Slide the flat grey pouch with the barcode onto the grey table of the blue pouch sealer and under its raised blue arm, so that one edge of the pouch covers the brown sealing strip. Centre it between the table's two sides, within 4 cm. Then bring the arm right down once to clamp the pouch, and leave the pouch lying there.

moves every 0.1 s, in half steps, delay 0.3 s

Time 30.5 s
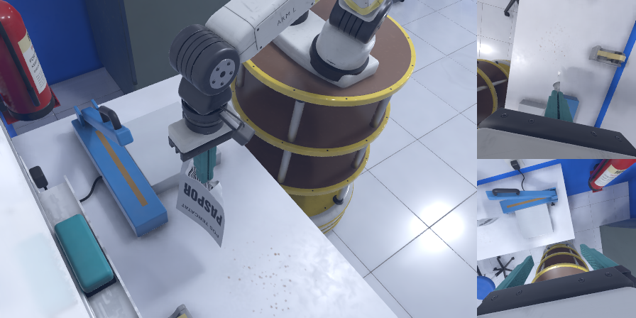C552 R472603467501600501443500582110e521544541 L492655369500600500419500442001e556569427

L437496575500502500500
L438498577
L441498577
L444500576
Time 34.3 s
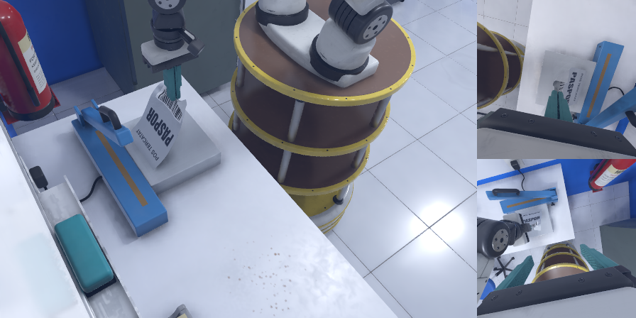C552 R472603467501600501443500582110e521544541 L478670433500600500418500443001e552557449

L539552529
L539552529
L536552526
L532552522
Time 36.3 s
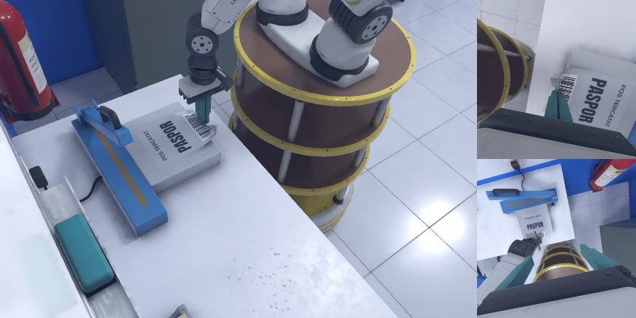C552 R472603467501600501443500582110e521544541 L490698442500600500418500443001e545561448

L488498492
L487498490
L487498490
L487498490
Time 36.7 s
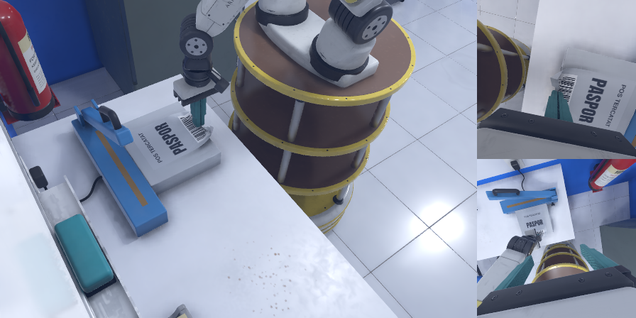C552 R472603467501600501443500582110e521544541 L487699440500600500418500443001e543562447

L486498492
L487500493
L488500492
L487500490
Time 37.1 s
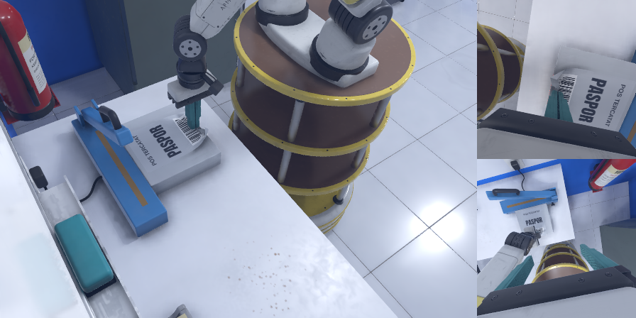C552 R472603467501600501443500582110e521544541 L484698438500600500418500443001e542564445

L487498490
L487498490
L486498492
L486498492
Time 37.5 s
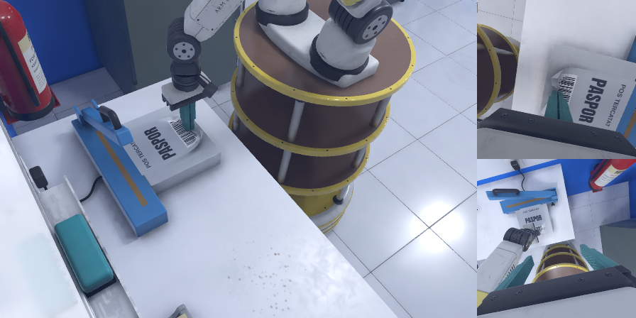C552 R472603467501600501443500582110e521544541 L480699435500600500418500443001e540566444

L487498493
L488498492
L488498492
L487498490
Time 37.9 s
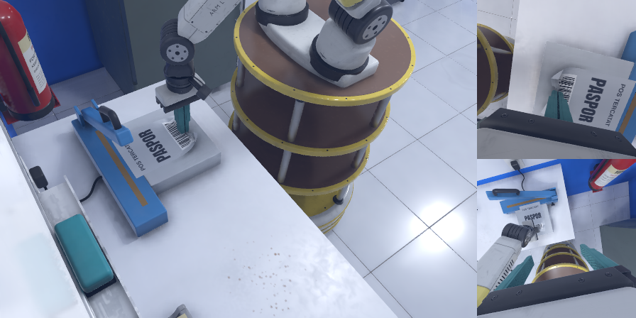C552 R472603467501600501443500582110e521544541 L477698434500600500418500443001e539567443

L487498490
L487500490
L487500490
L488500492
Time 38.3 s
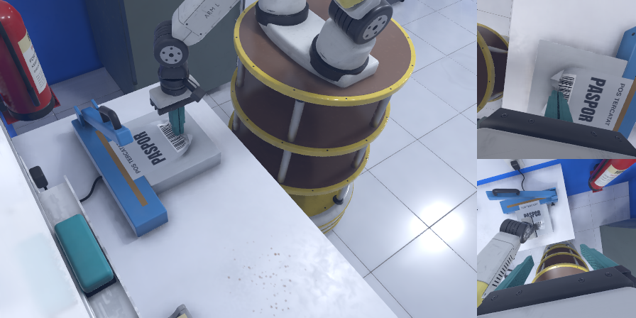C552 R472603467501600501443500582110e521544541 L474698431500600500418500443001e537569442

L488498492
L487498493
L486498492
L486498492
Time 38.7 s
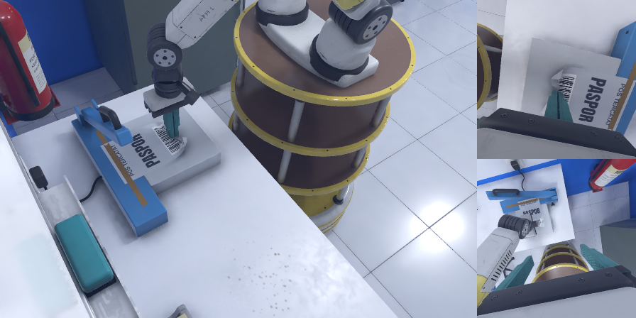C552 R472603467501600501443500582110e521544541 L471698429500600500418500443001e536571441

L487498490
L488500492
L493500496
hold
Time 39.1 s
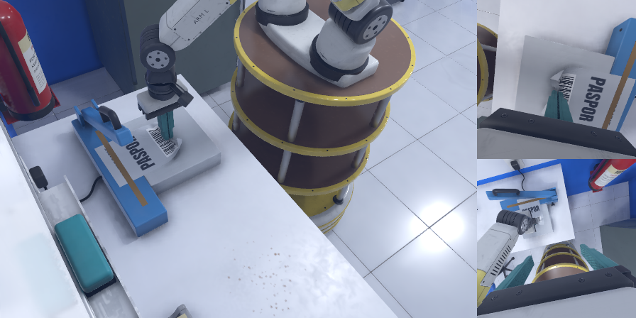C552 R472603467501600501443500582110e521544541 L467698427500600500418500443001e534573440

hold
hold
hold
hold
hold
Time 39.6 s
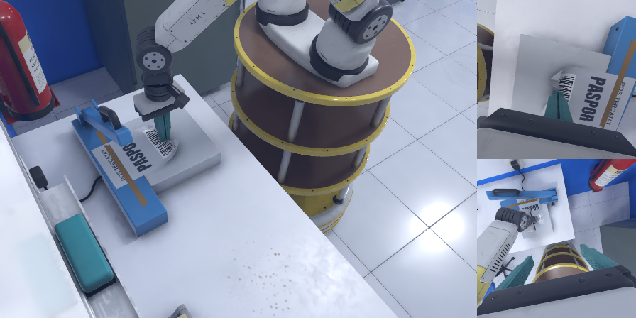C552 R472603467501600501443500582110e521544541 L467699427500600500418500443001e533574440

hold
L501498501500500500514
hold
hold
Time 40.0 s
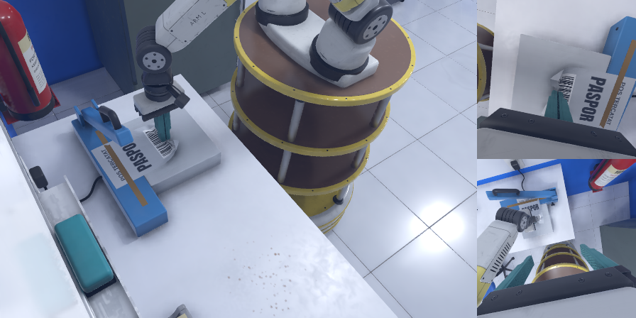C552 R472603467501600501443500582110e521544541 L467699427500600500418500443001e533574440

hold
hold
hold
hold
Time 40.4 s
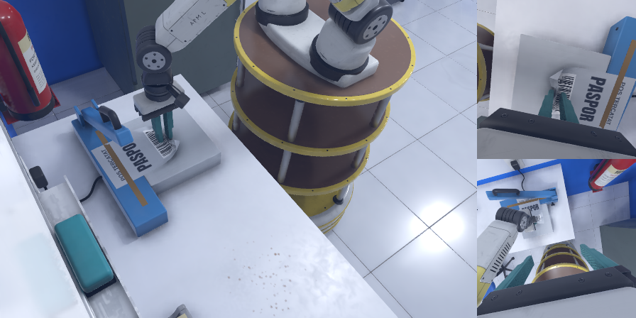C552 R472603467501600501443500582110e521544541 L467698427500600500418500443015e533574440

hold
hold
L501478501
L501454501
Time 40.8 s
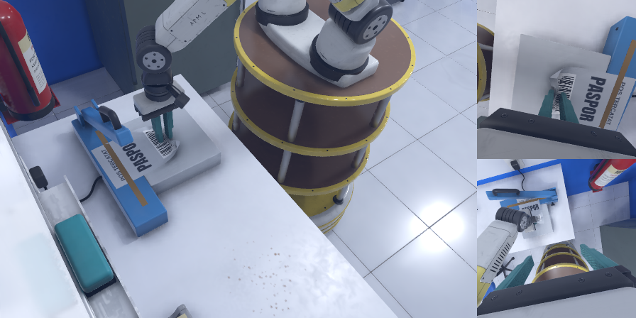C552 R472603467501600501443500582110e521544541 L467698427500600500418500443015e533574440

L501424499
L497404494500500500527
L493394490
L488392486
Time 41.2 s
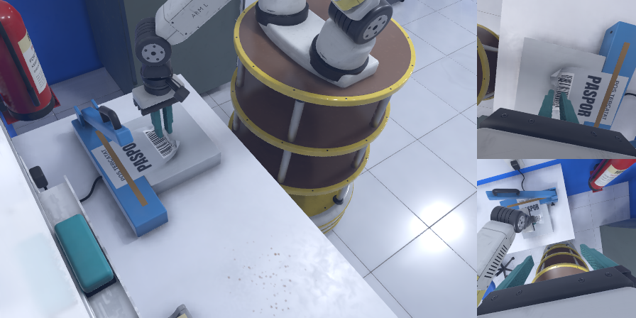C552 R472603467501600501443500582110e521544541 L466686426500600500418500443015e537569442

L485390483
L484392482
L480396475497500497500
L471406467493500496500
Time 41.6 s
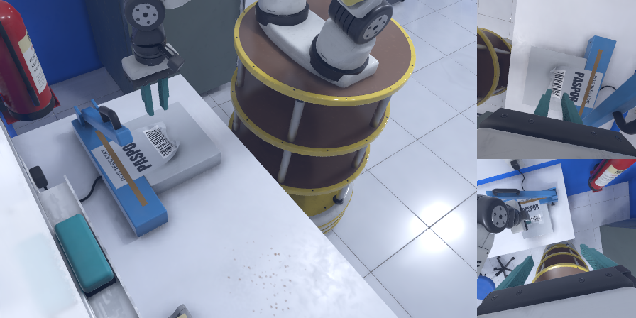C552 R472603467501600501443500582110e521544541 L464666424500600500418500443043e543564444

L451432453486500489500
L433458442478500485500
L430488440475500482500
L438508444475500482500
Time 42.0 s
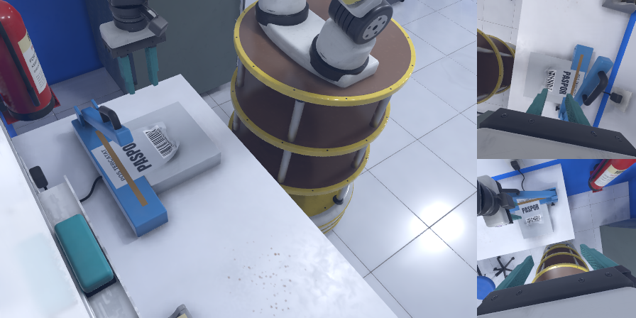C552 R472603467501600501443500582110e521544541 L456645416503600494418499443042e538566446

L463530457481500488500
L489548473489500495500
L505550480
L508544488
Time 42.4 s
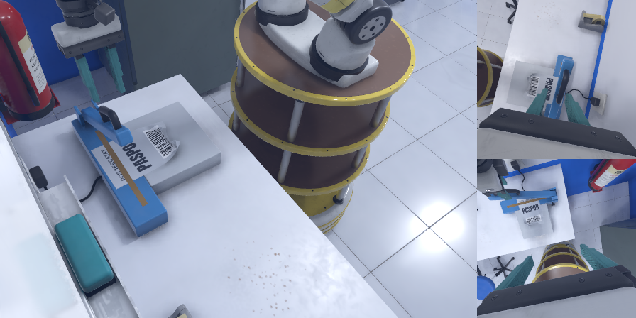C552 R472603467501600501443500582110e521544541 L443648403515597479418500443042e517586448

L507526493
L504510498
hold
hold
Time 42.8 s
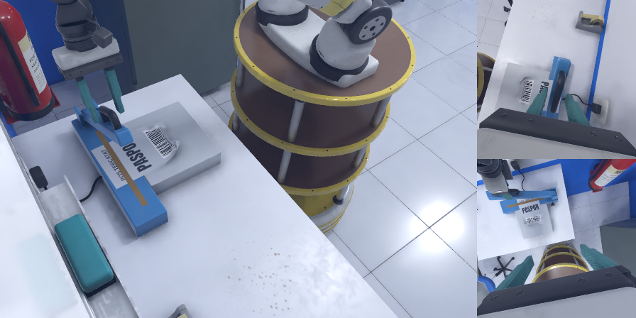C552 R472603468501600501443500582110e521544541 L444656401515596477418500443042e517586446

L501498501500500500460
L501498501500500500460
L503498503500500500460
L504498501500500500466
hold
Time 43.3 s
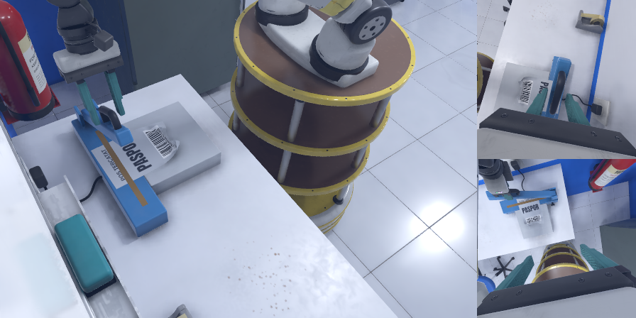C552 R472603467501600501443500582110e521544541 L444656401515596477418500443034e517587446

hold
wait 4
L507508496503500503500
L511518488509500505500
L517532483514500511500
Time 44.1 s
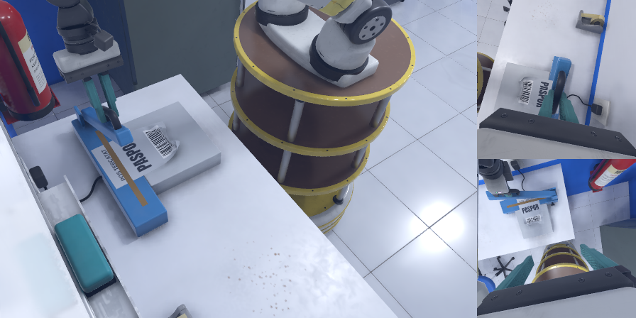C552 R472603468501600501443500582110e521544541 L444656401515596477418500443015e517586446

L521544478520500514500
L523556475525500518500
L522564474526500519500
L519570477527498520500
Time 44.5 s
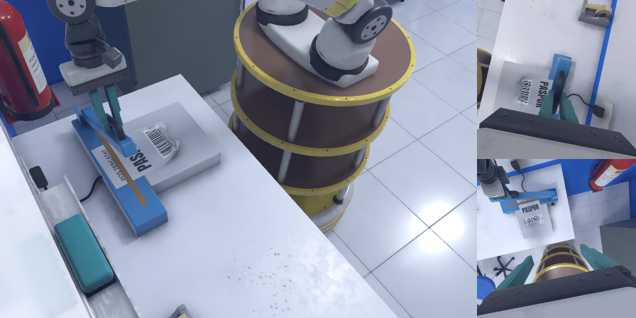C552 R472603467501600500443500582110e521544541 L447664397506599490418499443015e523585439

L518570481529498519500
L512566487525500518500
L510556490520500514500
L507546496514500511500
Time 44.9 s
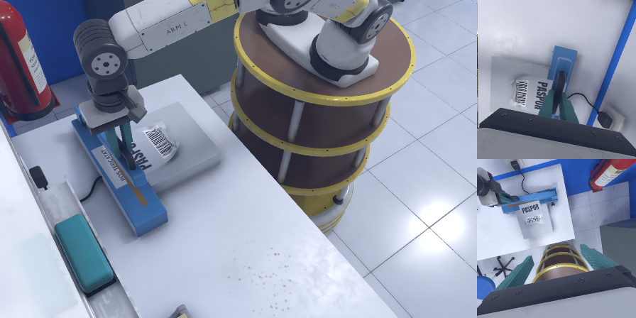C552 R472603467501600500443500582110e521544541 L451678392491599511418499443016e532589425

L506536497512500508500
L504526498509500505500
L503518500506500503500
L503512500
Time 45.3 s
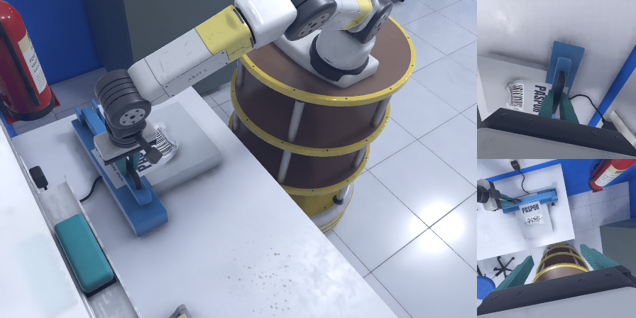C552 R472603467501600501443500582110e521544541 L452687391483596523418499443015e536595417

L503516500501500501500
hold
hold
L503504500496500496500
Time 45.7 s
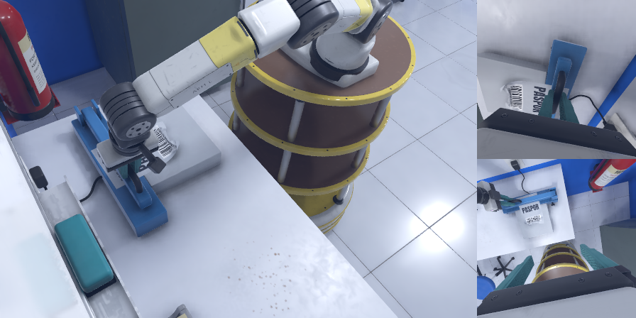C552 R472603467501600501443500582110e521544541 L452687391482595525418499443016e537597416

L501488501490500493500
L500460506481500488500
L496438510474500481500
L492428514471500478500
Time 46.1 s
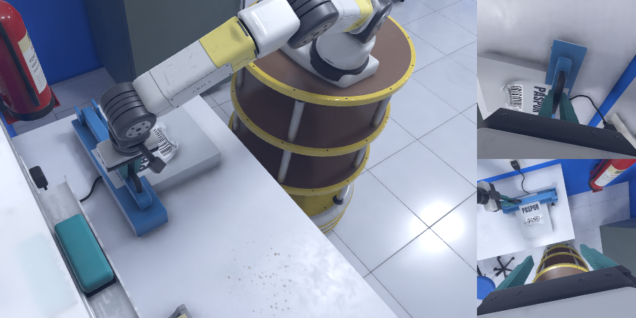C552 R472603467501600501443500582110e521544541 L451685391485597521418499443016e536596417

L488428519470500480500
L484428523470500480500
L482428527470500480500
L484440526474500484500
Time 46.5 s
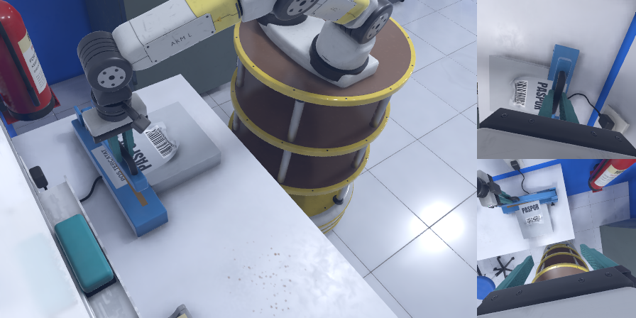C552 R472603467501600501443500582110e521544541 L450672394498600502418500443016e529587430

L486454523480500486500
L492470514487500490500
L496480510491500495500
hold
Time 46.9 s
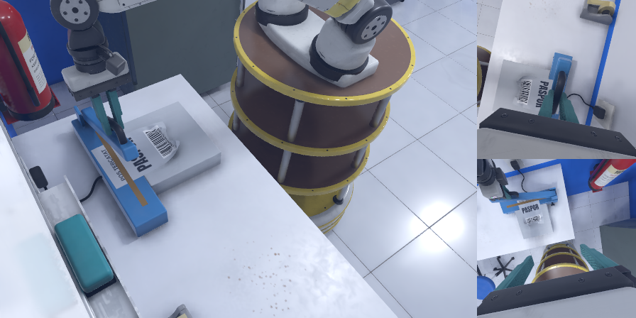C552 R472603467501600501443500582110e521544541 L445658399513597482418500443015e520586442

hold
L503498500
hold
L503498500500500500529
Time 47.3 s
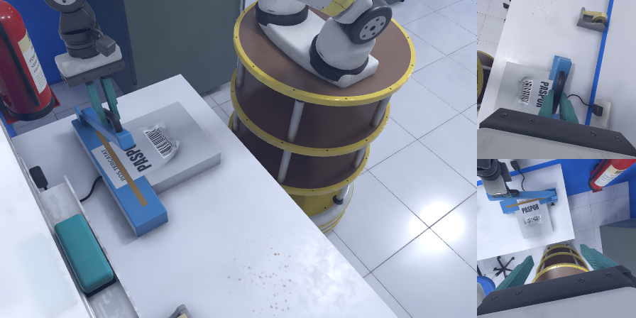C552 R472603468501600501443500582110e521544541 L445657400514597480418500443015e518586445

hold
hold
hold
L502498504
L502498504
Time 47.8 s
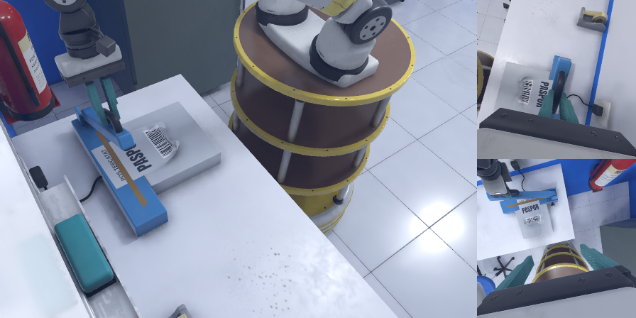C552 R472603467501600501443500582110e521544541 L445657400514597479418500443044e518586445

L502496504
L499480504
L496460510499500501525
L496438518501500501500
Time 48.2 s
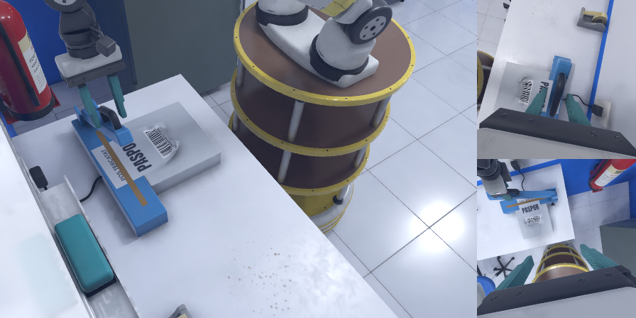C552 R472603467501600501443500582110e521544541 L445657400514597480418500443044e518586445

L504422525503500503500
L529424536510500507500
L552432547519500512500
L566444549522500515500
